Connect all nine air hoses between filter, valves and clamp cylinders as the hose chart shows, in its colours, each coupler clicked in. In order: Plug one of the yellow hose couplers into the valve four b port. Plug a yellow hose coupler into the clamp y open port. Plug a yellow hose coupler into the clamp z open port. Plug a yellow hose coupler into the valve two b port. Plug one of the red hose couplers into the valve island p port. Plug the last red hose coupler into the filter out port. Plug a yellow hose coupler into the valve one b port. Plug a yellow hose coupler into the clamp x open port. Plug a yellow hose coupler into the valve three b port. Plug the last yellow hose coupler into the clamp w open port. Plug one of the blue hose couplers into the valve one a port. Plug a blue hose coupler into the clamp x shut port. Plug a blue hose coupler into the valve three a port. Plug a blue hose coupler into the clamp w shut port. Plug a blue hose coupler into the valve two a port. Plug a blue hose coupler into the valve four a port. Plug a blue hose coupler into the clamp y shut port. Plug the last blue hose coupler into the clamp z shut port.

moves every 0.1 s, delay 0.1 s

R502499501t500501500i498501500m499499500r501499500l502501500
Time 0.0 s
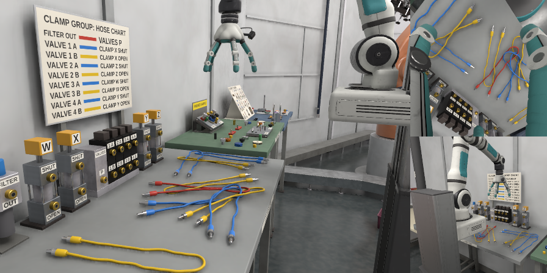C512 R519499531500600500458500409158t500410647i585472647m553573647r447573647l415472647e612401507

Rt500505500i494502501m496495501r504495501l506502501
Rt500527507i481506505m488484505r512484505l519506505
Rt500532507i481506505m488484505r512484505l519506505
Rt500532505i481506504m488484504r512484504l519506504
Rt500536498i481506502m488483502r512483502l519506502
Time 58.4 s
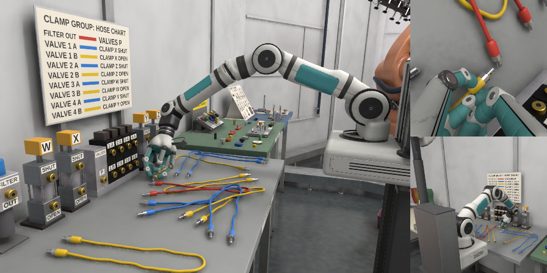C512 R454593515480582446402482509014t500484645i480507593m512516647r497508647l512504624e553491524

hold
R501497501
R501495501
R502493500
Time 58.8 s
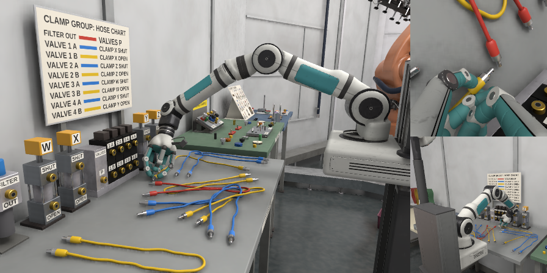C512 R454592515480582446402482509014t500485645i480507593m512516647r496509647l512504624e553491524

R502493500
R501495500
hold
hold
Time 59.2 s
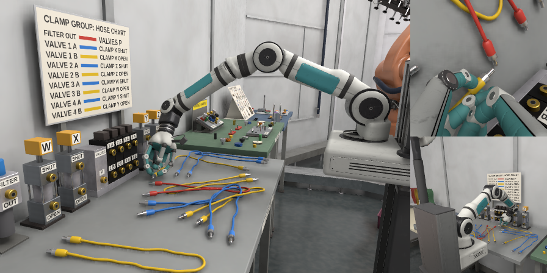C512 R454590515480582446402482509014t500485645i480507593m512516647r496509647l512504624e553490524

hold
hold
hold
hold
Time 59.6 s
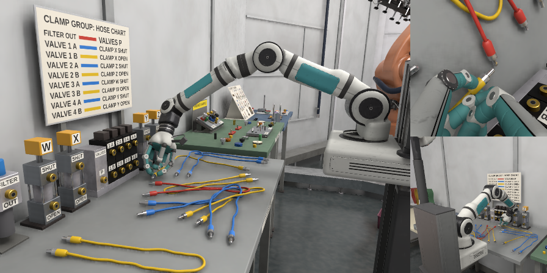C512 R454590515480582446402482509014t500485644i480507593m512516647r496509648l512504624e553490524

hold
hold
hold
hold
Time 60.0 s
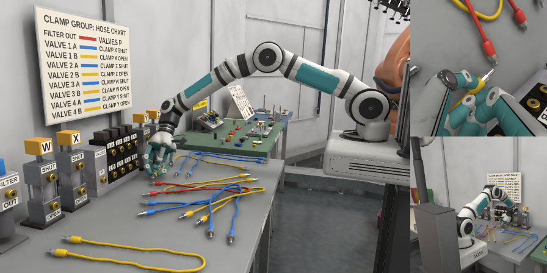C512 R454590515480582446402482509014t500485644i480507593m512516647r495509648l512504624e553490524

hold
hold
hold
R502498501500502500500
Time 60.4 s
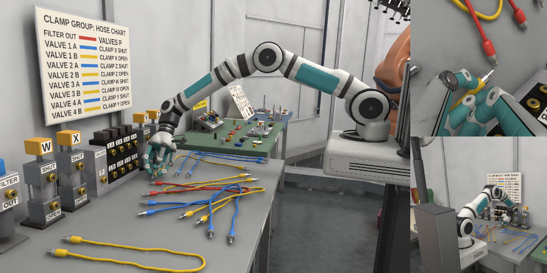C512 R454590515480582446402482509014t500486644i480507593m512516647r494509648l512504624e553490524

R502498501500505500500
R502497501500509500500
R502496501500512499500
R502496501500515499500
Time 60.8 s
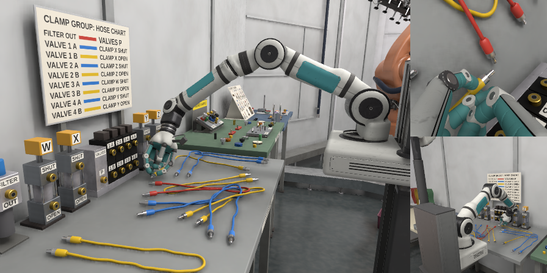C512 R454590515474582449404483521014t500486644i480507593m512516647r494509648l512504624e555486523

R501496501500516500500
R501496502500516500500
R502496502500516500500
R502496501501516500500
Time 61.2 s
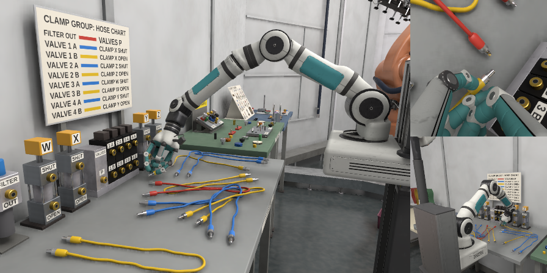C512 R454588516463582457412483544014t500487643i480507593m512516647r494510648l512504624e559479521

R502496501501516499500
R501496501500516499500
R501496501500516500500
R501496501500516500500
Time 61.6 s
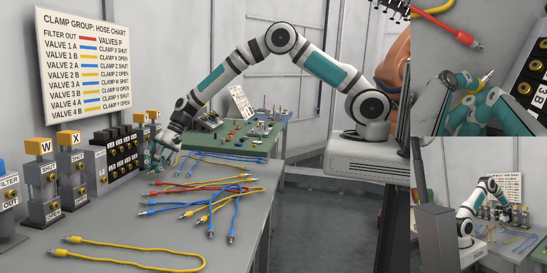C512 R454587517454583468425484564014t500487643i480507593m512516647r494510648l512504624e562474518

R502495501500516500500
R501495501500516500500
R501496501500516499500
R501497501501516499500
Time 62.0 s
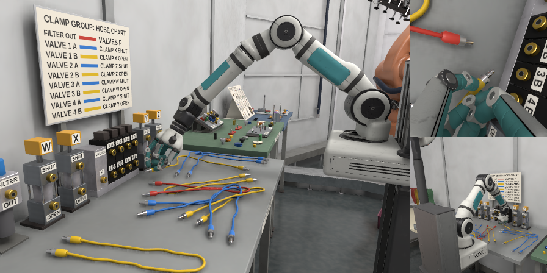C512 R454586517449583478441484579014t500487643i480507593m512516647r494510649l512504624e564471516

R501496501501517500500
R502496501500517500500
R501496501500516499500
R501496501500515499500
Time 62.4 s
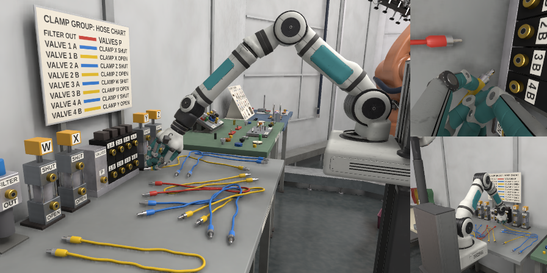C512 R453585518446584494465484592014t500487643i480507593m512516647r494510648l512504624e566468511

R501497501500514500500
R501497501500513500500
R501497500500513500500
R500496501500514500500
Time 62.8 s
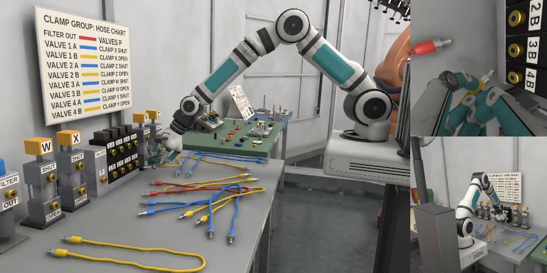C512 R453584518446584505484484597014t500487643i480507593m512516647r494510648l512504624e566467508

R499497501500515499500
R498497501500515499500
R498497502501516500500
R497497502501516500500
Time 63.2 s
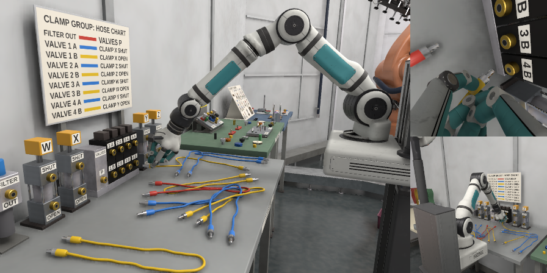C512 R452583519449585515503484599014t500487643i480507593m512516647r494510648l512504624e566467506

R497497502500516500500
R497497501500515500500
R498498501500511500500
R499498501500507500500
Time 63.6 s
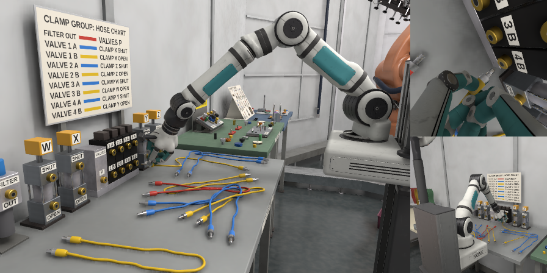C512 R451583520454585527526484595014t500487643i480507593m512516647r494510648l512504624e563470502

hold
hold
hold
R499499501500502499500
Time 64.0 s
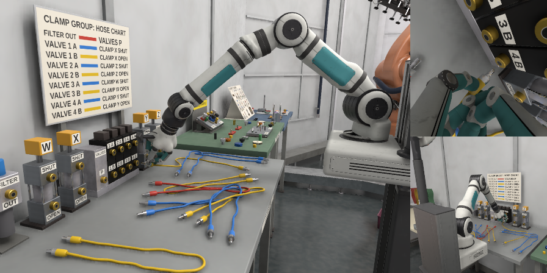C512 R450582520455585528529484594014t500488643i480507593m512516647r494510648l512504624e563471502

R497499501499503498500
R496499501498503498500
R496498501499504498500
R495498501499504498500
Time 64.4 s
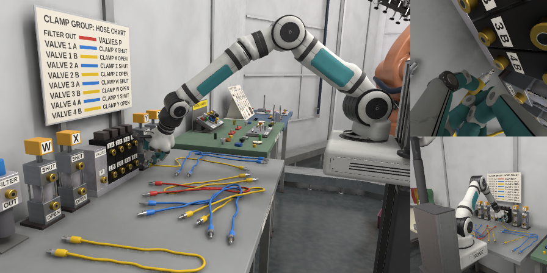C512 R448582520459586529533484593014t500487643i480507593m512516647r494510648l512504624e560473502

R496499500498503498500
R499499501499502499500
hold
hold
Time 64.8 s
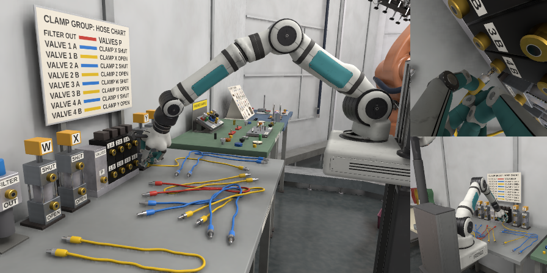C512 R447583520462588529536485592014t500487643i480507593m512516647r494510648l512504624e559475502

R500498501
R498498501
R497499501
R498499502
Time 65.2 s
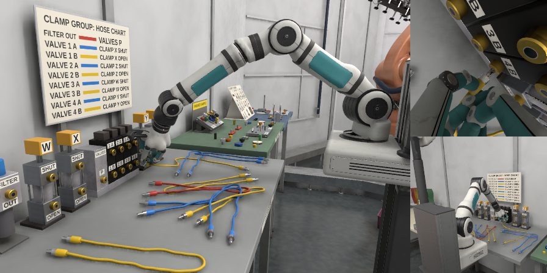C512 R446582521462588529536485592014t500487643i480507593m512516647r494510648l512504624e559475502

R498499502
R498498502
R497498502
R497498502
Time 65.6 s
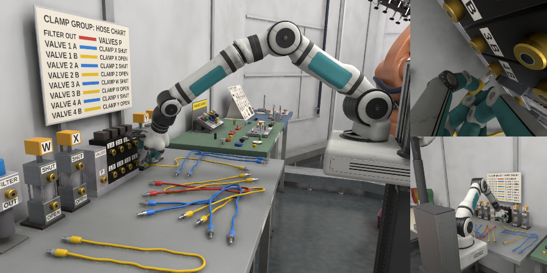C512 R445582521462588529536485592014t500487643i480507593m512516647r494510649l512504624e558477502

hold
hold
hold
R500498501
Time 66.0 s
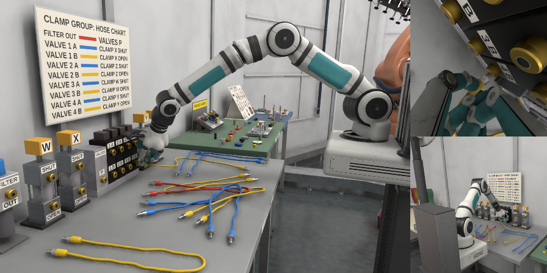C512 R444582521462588529536485592014t500488643i480507593m512516647r494510649l512504624e557477502

hold
R499498501
R498498502
R497498502
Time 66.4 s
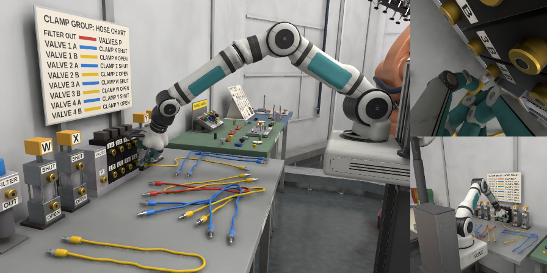C512 R444582521462588529536485592014t500487643i480507593m512516647r494510648l512504624e557478502

R496498503
R495498503
R494498503t500503497r505493496
R495499503t500500498r506493495
